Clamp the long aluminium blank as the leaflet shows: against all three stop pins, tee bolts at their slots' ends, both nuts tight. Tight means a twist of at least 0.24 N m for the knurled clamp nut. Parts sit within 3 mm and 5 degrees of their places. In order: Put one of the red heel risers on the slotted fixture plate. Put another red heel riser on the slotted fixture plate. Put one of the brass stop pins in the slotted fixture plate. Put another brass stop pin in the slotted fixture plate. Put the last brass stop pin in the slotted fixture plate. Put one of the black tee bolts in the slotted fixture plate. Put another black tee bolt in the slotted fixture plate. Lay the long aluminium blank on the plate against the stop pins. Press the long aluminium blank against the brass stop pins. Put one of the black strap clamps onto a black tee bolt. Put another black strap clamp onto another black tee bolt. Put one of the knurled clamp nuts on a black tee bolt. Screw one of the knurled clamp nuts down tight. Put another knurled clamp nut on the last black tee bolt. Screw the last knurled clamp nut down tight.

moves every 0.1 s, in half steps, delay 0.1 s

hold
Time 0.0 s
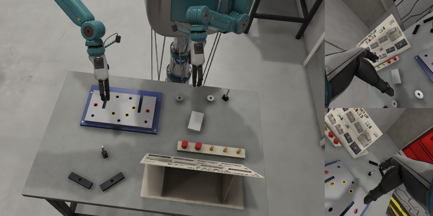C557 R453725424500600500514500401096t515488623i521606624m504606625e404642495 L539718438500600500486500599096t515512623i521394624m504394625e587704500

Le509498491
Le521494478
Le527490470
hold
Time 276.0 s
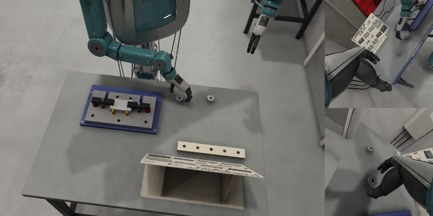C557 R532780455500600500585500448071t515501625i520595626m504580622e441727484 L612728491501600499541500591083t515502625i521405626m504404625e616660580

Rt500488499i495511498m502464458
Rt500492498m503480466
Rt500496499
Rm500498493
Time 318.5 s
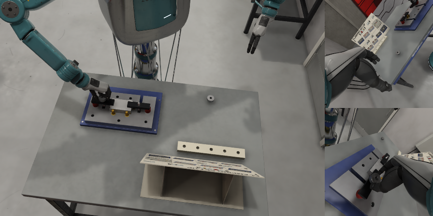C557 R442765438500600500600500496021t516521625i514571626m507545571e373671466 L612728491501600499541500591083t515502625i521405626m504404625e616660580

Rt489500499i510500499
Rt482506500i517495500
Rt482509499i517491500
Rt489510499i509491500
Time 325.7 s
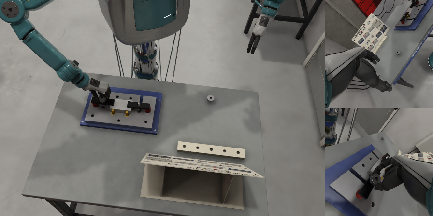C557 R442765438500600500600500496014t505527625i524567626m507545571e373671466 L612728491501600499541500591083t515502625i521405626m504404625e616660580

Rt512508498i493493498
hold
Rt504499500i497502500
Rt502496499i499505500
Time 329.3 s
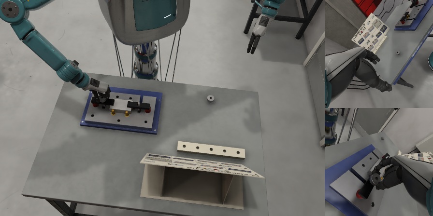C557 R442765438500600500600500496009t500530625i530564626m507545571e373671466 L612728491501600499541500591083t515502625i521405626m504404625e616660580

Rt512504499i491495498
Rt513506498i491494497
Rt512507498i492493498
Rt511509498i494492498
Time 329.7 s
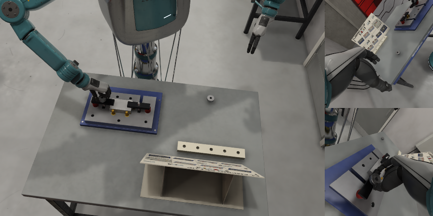C557 R442765438500600500600500496016t509525625i520568626m507545571e373671466 L612728491501600499541500591083t515502625i521405626m504404625e616660580

Ri497492498
Rt504498500i498502500
Rt502495499i499505500
Rt499496500i500505500
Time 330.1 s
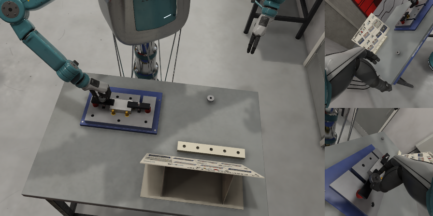C557 R442765438500600500600500496020t516523625i515570626m507545571e373671466 L612728491501600499541500591083t515502625i521405626m504404625e616660580

Rt492498500i507502500
R500502500t484503500i515497500
Rt481508500i518492500
Rt486510499i512491499
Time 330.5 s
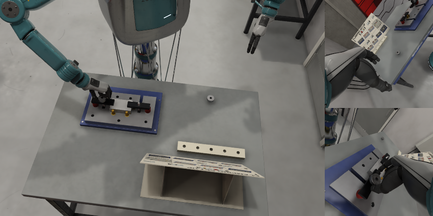C557 R442765438500600500600500496022t504521625i526572626m507545571e373671466 L612728491501600499541500591083t515502625i521405626m504404625e616660580

Rt496510499i504491499
Rt504511500i497491499
Rt507510500i494490498
Rt509506501i495493499
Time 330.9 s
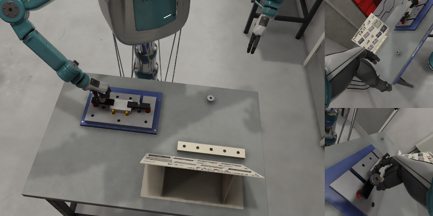C557 R442765438500600500600500496006t496531625i533562625m507545571e373671466 L612728491501600499541500591083t515502625i521405626m504404625e616660580

Rt509505500i495494498
R500500500t510504500i494495498
Rt510504499i492496498
Rt511504499i491496498
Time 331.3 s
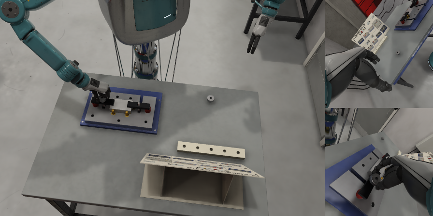C557 R442765438500600500600500496009t500529625i530564626m507545571e373671466 L612728491501600499541500591083t515502625i521405626m504404625e616660580

Rt513505498i491495497
Rt513507498i492494498
Rt512508498i493493498
Rt509509498
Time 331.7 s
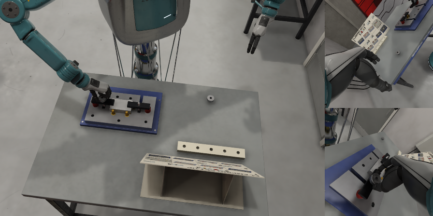C557 R442766438500600500600500496017t511525625i519569626m507545571e373671466 L612728491501600499541500591083t515502625i521405626m504404625e616660580

Rt504499500i496501500
Rt502496499i498504500
Rt501496500i499505500
Rt496497500i504503500
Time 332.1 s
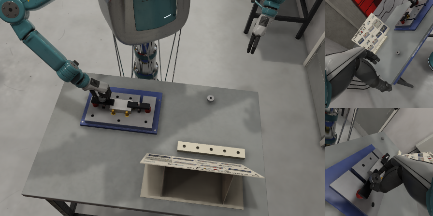C557 R442765438500600500600500496021t516521625i514572626m507545571e373671466 L612728491501600499541500591083t515502625i521405626m504404625e616660580

Rt487501500i512499500
Rt481506500i518494500
Rt483510499i516491500
Rt492510499i508491499
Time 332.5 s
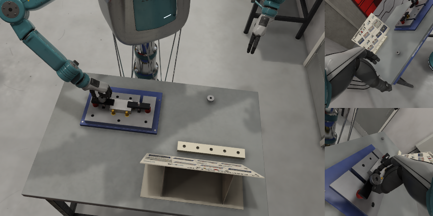C557 R442765438500600500600500496017t498525625i532568626m507545571e373671466 L612728491501600499541500591083t515502625i521405626m504404625e616660580

Rt501510500i499491499
Rt507510500i494490498
Rt509507501i494493499
hold
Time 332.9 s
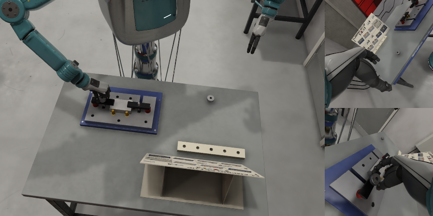C557 R442765438500600500600500496006t497532625i533562625m507545571e373671466 L612728491501600499541500591083t515502625i521405626m504404625e616660580

Rt509505500i494494498
Rt510505499i493495497
Rt512504499i492496498
Rt512505498i491495498
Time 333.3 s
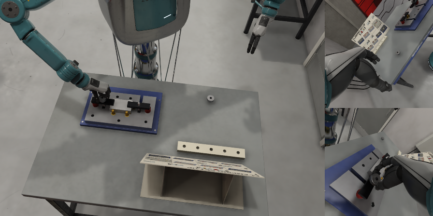C557 R442765438500600500600500496012t502528625i527565625m507545571e373671466 L612728491501600499541500591083t515502625i521405626m504404625e616660580

Rt513506498i491494498
Rt512508498i492493498
Rt510509498i494492498
Rt506500500i496501500
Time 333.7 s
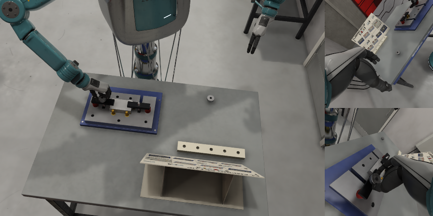C557 R442765438500600500600500496017t513524625i516569626m507545571e373671466 L612728491501600499541500591083t515502625i521405626m504404625e616660580

Rt503498500i498503500
Rt502496500i499505500
Rt498497500i501504500
Rt491499500i509501500
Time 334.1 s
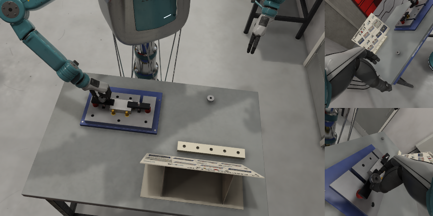C557 R442765438500600500600500496023t516521625i514573626m507545571e373671466 L612728491501600499541500591083t515502625i521405626m504404625e616660580

Rt483504500i516496500
Rt482509499i518492499
Rt488510499i511491500
Rt497510499i502491499
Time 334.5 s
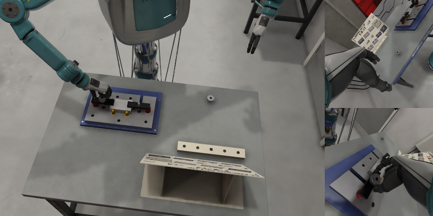C557 R442765438500600500600500496016t497525625i533568625m507545571e373671466 L612728491501600499541500591083t515502625i521405626m504404625e616660580

Rt505510500i496490499
Rt508510500i494490498
Rt509506501i495493499
Rt509505500i495494498
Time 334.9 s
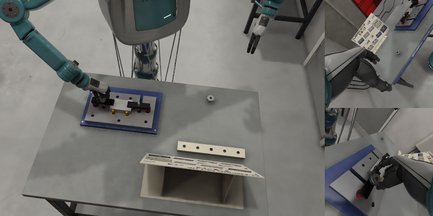C557 R442765438500600500600500496006t497531625i532562626m507545571e373671466 L612728491501600499541500591083t515502625i521405626m504404625e616660580

Rt510504500i493495498
Rt511504499i492496497
Rt512504499i491496498
Rt513505498i491495497
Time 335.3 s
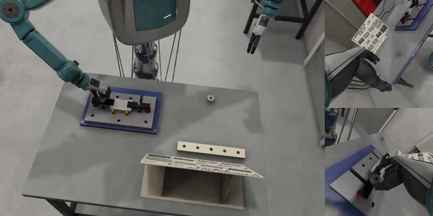C557 R442765438500600500600500496014t505527625i524567626m507545571e373671466 L612728491501600499541500591083t515502625i521405626m504404625e616660580

Rt513506498i491493498
Rt512508498i493492498
Rt509509498
Rt504499500i498502500
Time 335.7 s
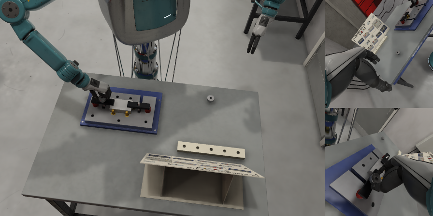C557 R442765438500600500600500496017t515524625i515569625m507545571e373671466 L612728491501600499541500591083t515502625i521405626m504404625e616660580

Rt502496500i499505500
Rt500495500
Rt493497500i505503500
Rt485502500i513498500
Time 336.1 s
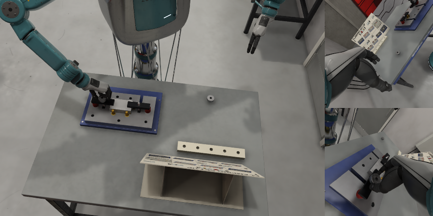C557 R442765438500600500600500496024t515520625i516574626m507545571e373671466 L612728491501600499541500591083t515502625i521405626m504404625e616660580

Rt481507500i518493500
Rt484510499i514491500
Rt494510499i506491499
Rt503511500i498490499
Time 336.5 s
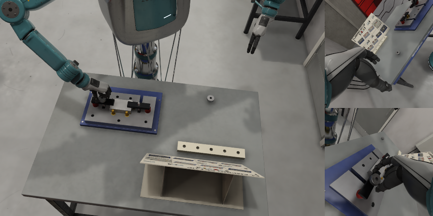C557 R442765438500600500600500496011t495528624i534565625m507545571e373671466 L612728491501600499541500591083t515502625i521405626m504404625e616660580

Rt508510500i494490498
Rt509506501
Rt509505500i495494498
Rt509505500i494495498
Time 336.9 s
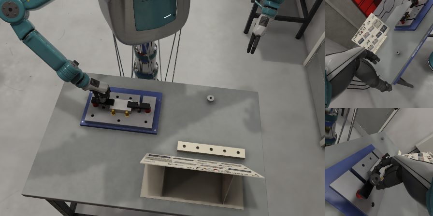C557 R442765438500600500600500496007t498531625i532562625m507545571e373671466 L612728491501600499541500591083t515502625i521405626m504404625e616660580

Rt510504499i492495498
Rt512504499i492496498
Rt513505499i491495498
Rt513506498i491494498
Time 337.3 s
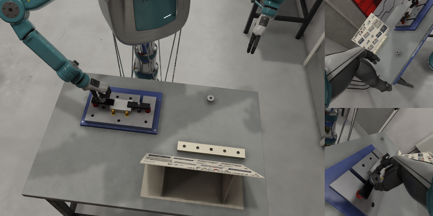C557 R442765438500600500600500496014t505526625i524567626m507545571e373671466 L612728491501600499541500591083t515502625i521405626m504404625e616660580

Rt512508498i492493498
Rt510509498
Rt505500500i497501500
Rt503497499i498504500
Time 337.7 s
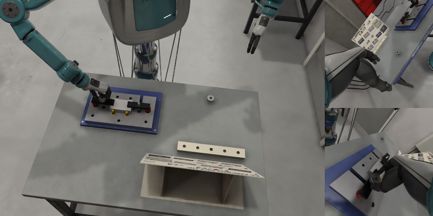C557 R442765438500600500600500496019t515523625i515570626m507545571e373671466 L612728491501600499541500591083t515502625i521405626m504404625e616660580

Rt502496500i499505500
Rt497497500i502503500
Rt488500500i510500500
Rt482505500i517495500
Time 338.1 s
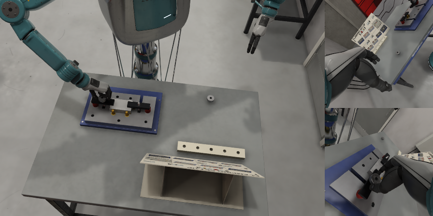C557 R442765438500600500600500496024t511520625i518573626m507545571e373671466 L612728491501600499541500591083t515502625i521405626m504404625e616660580

Rt482509499i517491499
Rt490510499i509491499
Rt499510500i501491499
Rt506511500i495491499
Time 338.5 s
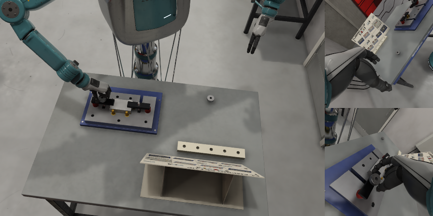C557 R442765438500600500600500496009t495530624i534563625m507545571e373671466 L612728491501600499541500591083t515502625i521405626m504404625e616660580

Rt508510500i494491498
Rt509505500i495494498
R500502500i494494498
Rt510503500i493495498
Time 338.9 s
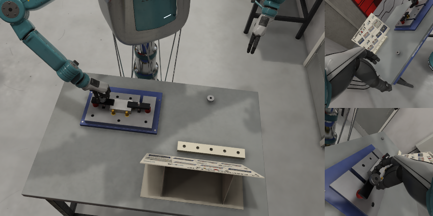C557 R442765438500600500600500496007t498531624i531562625m507545571e373671466 L612728491501600499541500591083t515502625i521405626m504404625e616660580

Rt511503499i492496498
Rt513504499i492496498
Rt514505498i492495498
Rt514507498i492494498
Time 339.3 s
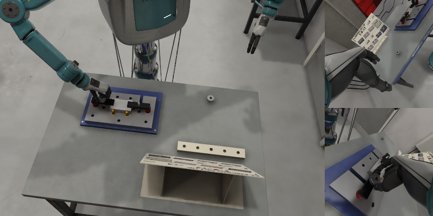C557 R442766438500600500600500496015t506526624i522567625m507545571e373671466 L612728491501600499541500591083t515502625i521405626m504404625e616660580

Rt512508498i493493498
Rt509509498
Rt504498500i498503500
Rt503495500i499506500
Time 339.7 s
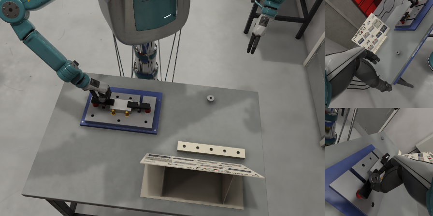C557 R442766438500600500600500496018t515524625i514569625m507545571e373671466 L612728491501600499541500591083t515502625i521405626m504404625e616660580

Rt500496500i500505500
Rt493498500i507502500
Rt484503500i515497500
Rt481508500i518492500
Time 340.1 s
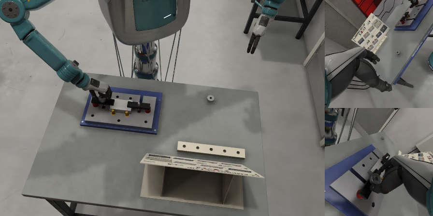C557 R442766438500600500600500496022t504521625i526572625m507545571e373671466 L612728491501600499541500591083t515502625i521405626m504404625e616660580

Rt486510499i512491500
Rt496510499i504491499
Rt504510500i497490499
Rt508510500i495490498
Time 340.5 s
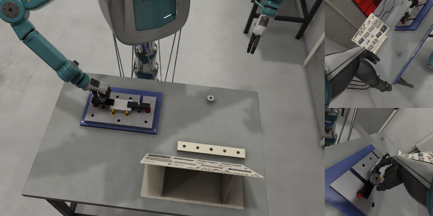C557 R442766438500600500600500496006t496532624i533562625m507545571e373671466 L612728491501600499541500591083t515502625i521405626m504404625e616660580

Rt508506501i495493499
Rt508504500
Rt509504500i493495498
Rt510503499i492496498
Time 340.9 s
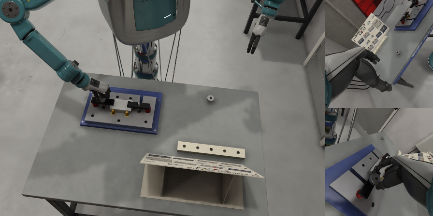C557 R442766438500600500600500496007t499531625i531563626m507545571e373671466 L612728491501600499541500591083t515502625i521405626m504404625e616660580

Rt512503499i491496498
Rt513505499i491495498
Rt514506498i492494497
Rt513508498i493493498
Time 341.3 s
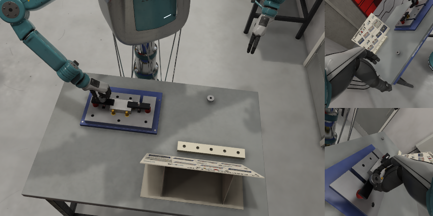C557 R442766438500600500600500497016t508525625i520568626m507545571e373671466 L612728491501600499541500591083t515502625i521405626m504404625e616660580

Rt511509498
Rt505499500i496502500
Rt503496500i498504500
Rt502496500i499505500
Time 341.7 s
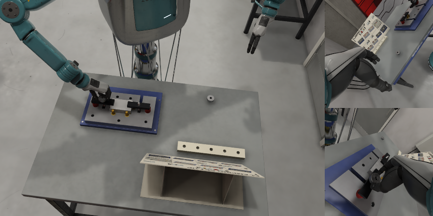C557 R442766438500600500600500496020t515522625i514571626m507545571e373671466 L612728491501600499541500591083t515502625i521405626m504404625e616660580

Rt496498500i504503500
Rt487501500i512499500
Rt481506500i517494500
Rt483509499i516491500
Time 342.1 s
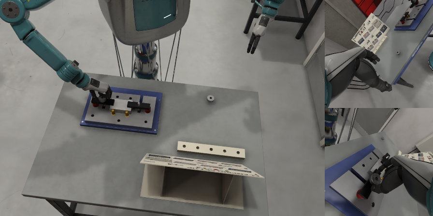C557 R442766438500600500600500496019t500523625i529570626m507545571e373671466 L612728491501600499541500591083t515502625i521405626m504404625e616660580

Rt492510499i508491499
Rt501510500i499491499
Rt507511500i494490498
Rt509507501
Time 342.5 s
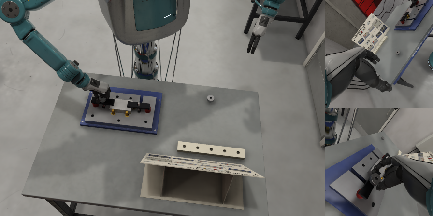C557 R442766438500600500600500496006t497532625i532562625m507545571e373671466 L612728491501600499541500591083t515502625i521405626m504404625e616660580

Rt508505500i495494498
Rt509504500i494495498
Rt510503499i493495498
Rt511503499i492496498
